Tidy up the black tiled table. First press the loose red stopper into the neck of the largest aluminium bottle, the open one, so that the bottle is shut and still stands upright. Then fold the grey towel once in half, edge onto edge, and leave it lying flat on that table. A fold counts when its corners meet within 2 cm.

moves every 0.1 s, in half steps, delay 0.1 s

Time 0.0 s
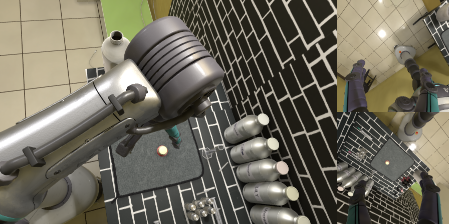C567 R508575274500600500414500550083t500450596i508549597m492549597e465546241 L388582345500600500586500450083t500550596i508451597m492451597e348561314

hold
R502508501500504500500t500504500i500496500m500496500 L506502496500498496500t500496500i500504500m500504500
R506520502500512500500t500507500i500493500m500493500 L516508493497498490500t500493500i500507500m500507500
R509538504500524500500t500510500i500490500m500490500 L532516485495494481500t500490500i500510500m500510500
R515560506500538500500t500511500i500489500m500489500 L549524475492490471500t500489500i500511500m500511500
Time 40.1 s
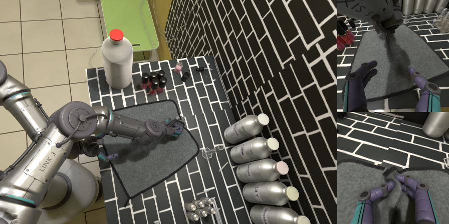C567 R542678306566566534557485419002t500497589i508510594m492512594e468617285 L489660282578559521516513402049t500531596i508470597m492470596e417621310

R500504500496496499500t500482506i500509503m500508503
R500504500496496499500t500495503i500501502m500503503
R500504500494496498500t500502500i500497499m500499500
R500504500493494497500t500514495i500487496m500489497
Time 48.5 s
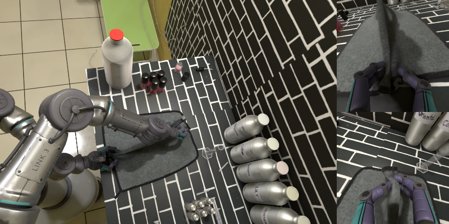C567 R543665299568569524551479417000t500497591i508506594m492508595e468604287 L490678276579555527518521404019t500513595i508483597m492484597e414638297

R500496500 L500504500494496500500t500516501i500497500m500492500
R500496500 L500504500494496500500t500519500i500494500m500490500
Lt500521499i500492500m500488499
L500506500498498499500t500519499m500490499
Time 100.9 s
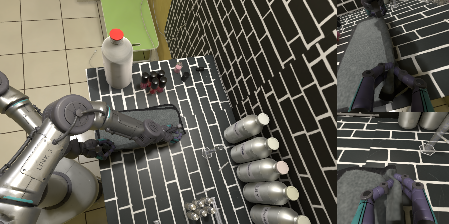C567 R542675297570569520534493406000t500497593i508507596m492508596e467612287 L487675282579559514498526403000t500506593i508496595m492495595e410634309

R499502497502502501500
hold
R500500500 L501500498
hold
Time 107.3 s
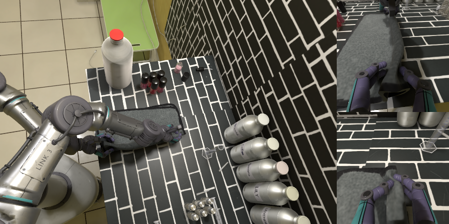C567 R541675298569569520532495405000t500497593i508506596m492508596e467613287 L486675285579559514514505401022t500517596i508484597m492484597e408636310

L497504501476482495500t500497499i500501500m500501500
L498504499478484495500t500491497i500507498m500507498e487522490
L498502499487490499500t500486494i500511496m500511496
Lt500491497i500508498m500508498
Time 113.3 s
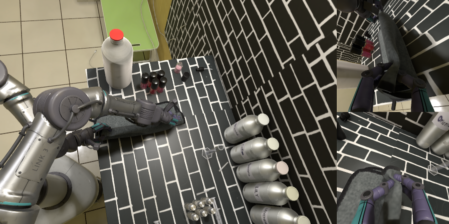C567 R538667309569570519551471419000t500497593i508506596m492508596e467602288 L483668294572555543492568427000t500504592i508495595m492495595e416622311

R512524466520518504500 L506522474464504492500
R510522470518518503500 L505520476465504490500
R509524467517518505500 L505520478467504491500
R508522469517518505500 L506518481469504492500
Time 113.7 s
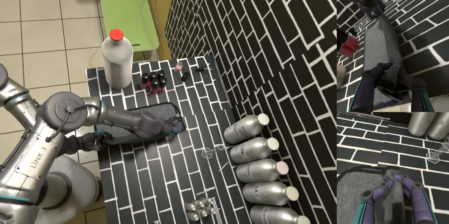C567 R540672302569569520540485410000t500497593i508506596m492508596e464612288 L484672288576559526494547412000t500504592i508495594m492495595e413627311

R507516477514514503500 L505514483476504495500
R503510486508508501500 L503508488484502496500
R501506492504504501500
L501500498496500499500
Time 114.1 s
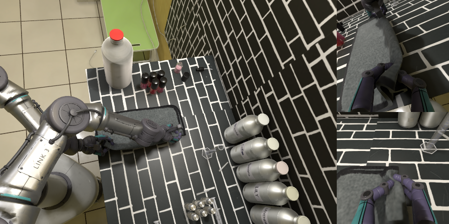C567 R541675298569569520533494406000t500497593i508506596m492508596e465616287 L485675285579559516493534406000t500504592i508495594m492494595e411630311

L500500500
R500500500
hold
hold
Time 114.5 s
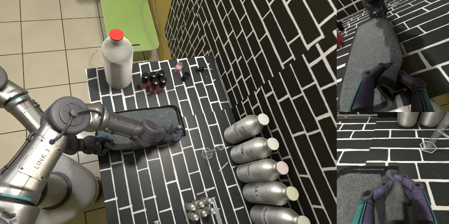C567 R541675298569569520532495405000t500497593i508506596m492508596e465616287 L485675285580559515494533406000t500504592i508495594m492494595e411631311

hold
hold
hold
hold
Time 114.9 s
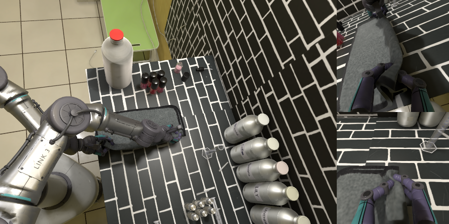C567 R541675298569569520532495405000t500497593i508506596m492508596e465616287 L485675285580559515494533406000t500504592i508495594m492494595e411630311

hold
hold
hold
hold
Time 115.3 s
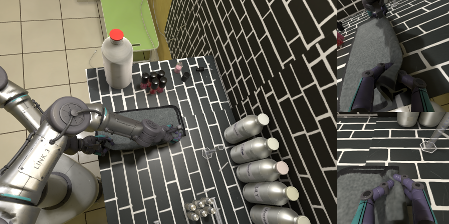C567 R541675298569569520532495405000t500497593i508506596m492508596e465616287 L485675285580559515494533406000t500504592i508495594m492494595e411630311

hold
hold
hold
hold
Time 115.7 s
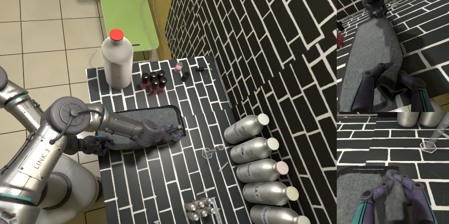C567 R541675298569569520532495405000t500497593i508506596m492508596e465616287 L485675285580559515494533406000t500504592i508495594m492494595e411630311

hold
hold
hold
hold
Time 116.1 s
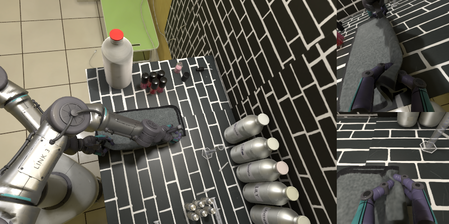C567 R541675298569569520532495405000t500497593i508506596m492508596e465616287 L485675285580559515494533406000t500504592i508495594m492494595e411630311

hold
hold
hold
hold
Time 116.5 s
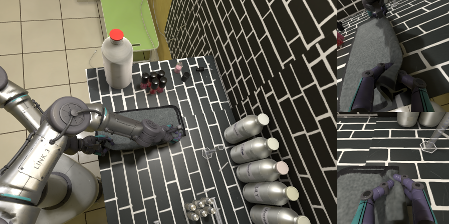C567 R541675298569569520532495405000t500497593i508506596m492508596e465616287 L485675285580559515494533406000t500504592i508495594m492494595e411630311

hold
hold
hold
hold
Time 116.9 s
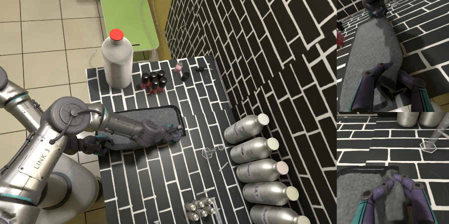C567 R541675298569569520532495405000t500497593i508506596m492508596e465616287 L485675285580559515494533406000t500504592i508495594m492494595e411630311

hold
hold
hold
hold
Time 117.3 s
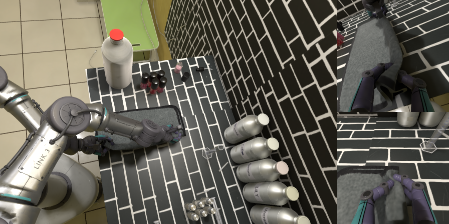C567 R541675298569569520532495405000t500497593i508506596m492508596e465616287 L485675285580559515494533406000t500504592i508495594m492494595e411630311

R502498494 L501498492496498500500e498510495
R503496488498498499500t500506497i500493496m500492496 L502498486492496499500t500479483i500518489m500518489
R504496484t500490503i500508501m500507500 L502498484490496498500t500499499i500498500m500498500
R504496484498498499500t500475504i500522501m500520501 L502498484488494497500t500522503i500479502m500479502
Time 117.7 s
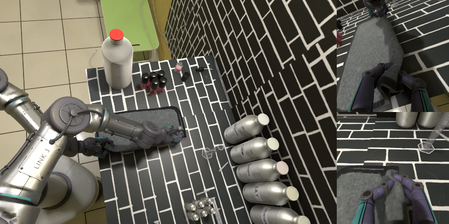C567 R542675296569569520533494406000t500497593i508506596m492508596e465616287 L486675283580559514496529404000t500504593i508495595m492494595e411632310

R504498484496498499500t500471503i500524500m500522500 L502498484488494497500t500528503i500474502m500475502
R503496486496496499500i500520500m500519500 L502498484490494498500t500530502i500474500m500475500
R503496486t500489499i500510499m500509499 L500498483490494498500t500515501i500486500m500487500
R503496486498498499500t500497500 L500496483490494498500t500504500i500496500m500496500
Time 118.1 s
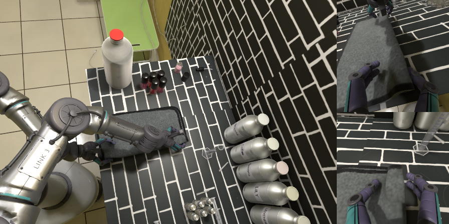C567 R543674293569569520535492407047t500470596i508529597m492528597e465617287 L486675280580559513500521402048t500530596i508471597m492471597e411634308

R502494490m500501500 L498494488492496499500
R500490494 L496492494
R497484497 L493486497498498499500m500501500
R494476498 L490478498498496499500
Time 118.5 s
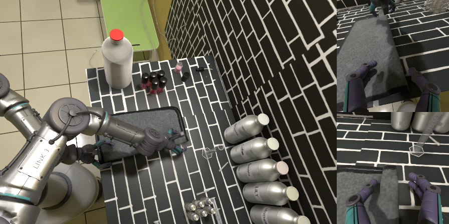C567 R543673291569569520535491407050t500469596i508531596m492530597e465617287 L486674277580559512503516401051t500532596i508469597m492469597e411635308

R491470501502502501500 L488472502496494500500
R490468503 L491468507494494500500
R494474504e498468506 L493474508494494498500
R496482505 L494482504496496499500
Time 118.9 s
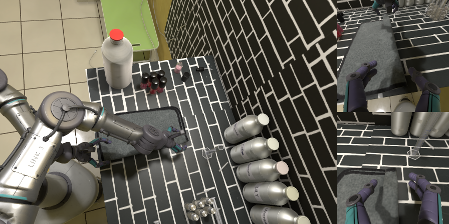C567 R542667291569569520535492407051t500469596i508531596m492531597e463613288 L484667278580559513507513401050t500531596i508470597m492470597e410633310

R497490501 L497490501498498499500
hold
L500498500
hold
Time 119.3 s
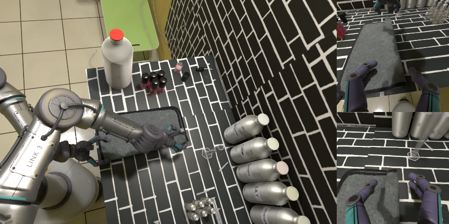C567 R541665292569569520535492407051t500469596i508531596m492531597e462609289 L483666279580559514509511401050t500531596i508470597m492470597e410632311

R500498500502502501500
hold
R500500500500500500500
R500500500 L499500502
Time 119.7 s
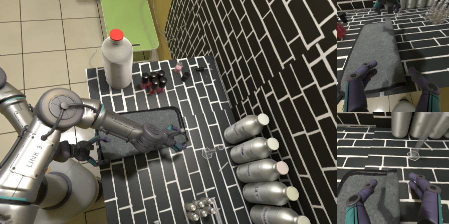C567 R541665292569569520534493406051t500469596i508531596m492531597e463609289 L483666279580559514509511401050t500531596i508470597m492470597e410632311

R496494505 L497496507497498501500
R493488512502502501500e504474501 L494492519497496501500
R489480522e501456503 L492488536496494500500
R485474531504504501500e500450500 L489486548494490500500
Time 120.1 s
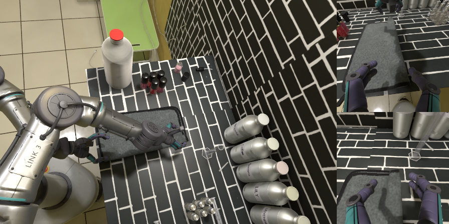C567 R540664293569569520534493406051t500469596i508531596m492531597e463607289 L483665281579559514510510401050t500531596i508470597m492470597e409632313

R481468537504504501500e496444499 L489482554494490500500
R480466539504504501500e493448497 L488480558494490500500
R480466539504504501500e493454495 L488480558493490501500
R480466539504504500500e499450491 L488480558493488501500
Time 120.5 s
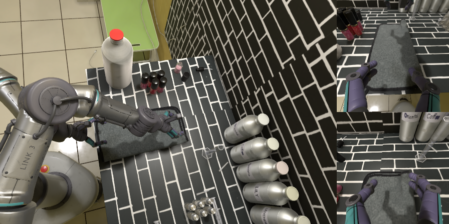C567 R536657302569570519531496405051t500469596i508531596m492531597e462596289 L480661294578560518518505402050t500531596i508470597m492470597e403629319

R481468537504504500500e504452489 L488482556496488500500
R482470534504504501500e507458488 L490484552496490500500
R488478525504502501500 L491488539496494500500
R491484516 L494490526497496501500
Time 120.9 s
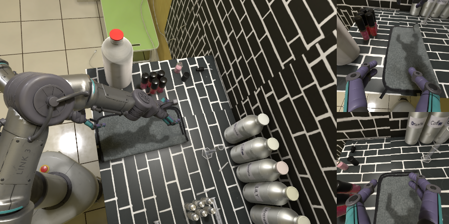C567 R533651309569569519528499404050t500469596i508531596m492531597e462586286 L478658304576561521525501403050t500531596i508470597m492470597e398625325

R495492507 L497494512
L499498504500498500500
L500500500
R500500500500502500500 L500500500
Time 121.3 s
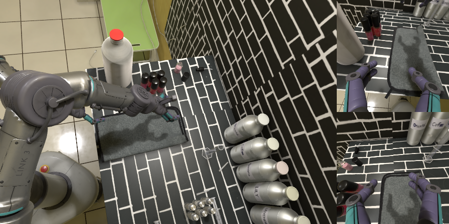C567 R531649311569569520528500404050t500469596i508531596m492531597e462583286 L477656308576562522528500404050t500531596i508470597m492470597e396624326

hold
hold
R507512499501500503500
R516528498502502505500
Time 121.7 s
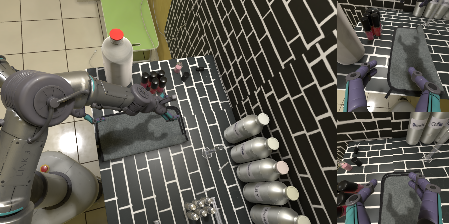C567 R532649311569569519527500404051t500469596i508531596m492531597e463583286 L477656308576562522528500404050t500531596i508470597m492470597e396624326

R524544499504506506500
R529554499504506506500
R532558496505506509500
R532560496505506509500
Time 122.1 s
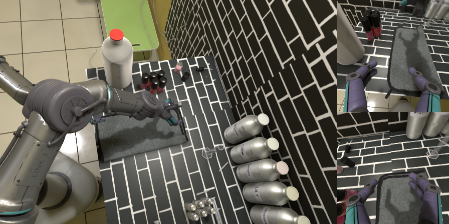C567 R537659311567572519523504403051t500469596i508531596m492531597e470590285 L477656308576562522528500404050t500531596i508470597m492470597e396624326

R527554492504506506500
R519544486
R511534483
R507526481
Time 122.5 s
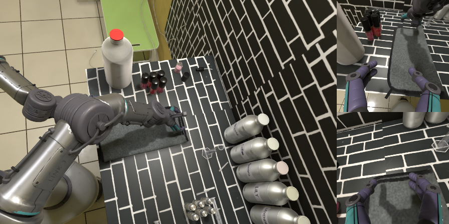C567 R542670309564574518520507402051t500469596i508531596m492531597e478599283 L477656308576562522528500404050t500531596i508470597m492470597e396624326

R506518479
R507510477
R507504477
R505502476
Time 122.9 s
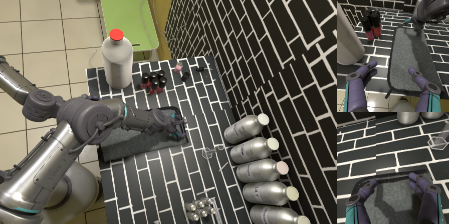C567 R544674304564574519520507402051t500469596i508531596m492531597e478604283 L477656308576562522528500404050t500531596i508470597m492470597e396624326

R505502476
R507502477
R507500477
R505498476
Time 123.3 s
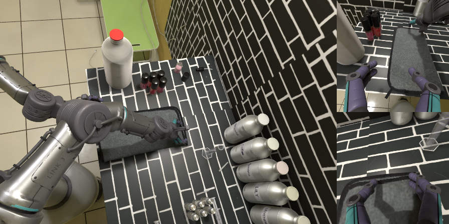C567 R545674299564574518520507402050t500469596i508531596m492530597e477605284 L477656308576562522528500404050t500531596i508470597m492470597e396624326

R503492477
R500482478
R497470481
R490458483499498497500
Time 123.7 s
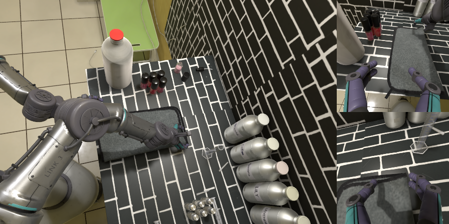C567 R546672294564574518520507402050t500469596i508531596m492530597e476605284 L477656308576562522528500404050t500531596i508470597m492470597e396624326

R482448486496496494500
R476440490497494492500
R473436491497492492500
R473438491494494493500
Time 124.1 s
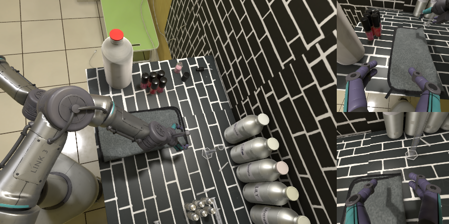C567 R542660292567572519524504403050t500469596i508531596m492530597e469598287 L477656308576562522528500404050t500531596i508470597m492470597e396624326

R477450493496496494500
R484466496498496495500
R493480497
hold
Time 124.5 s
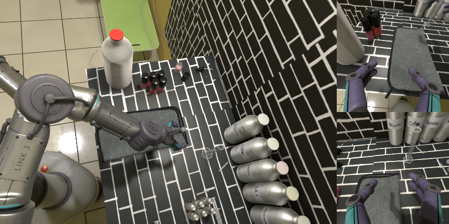C567 R538651290569569520527500404050t500469596i508531596m492530597e462591288 L477656308576562522528500404050t500531596i508470597m492470597e396624326

R498498499
hold
hold
hold
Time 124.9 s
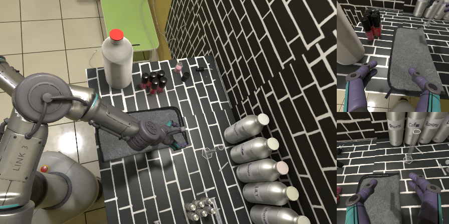C567 R537650290569569520527500404050t500469596i508531596m492530597e461591288 L477656308576562522528500404050t500531596i508470597m492470597e396624326

hold
hold
hold
hold
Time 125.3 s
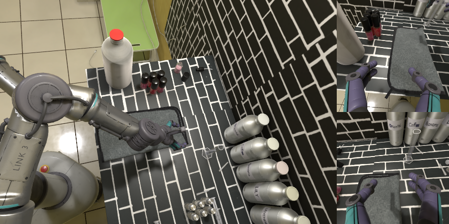C567 R537650290569569520527500404050t500469596i508531596m492530597e461591288 L477656308576562522528500404050t500531596i508470597m492470597e396624326

hold
hold
hold
hold
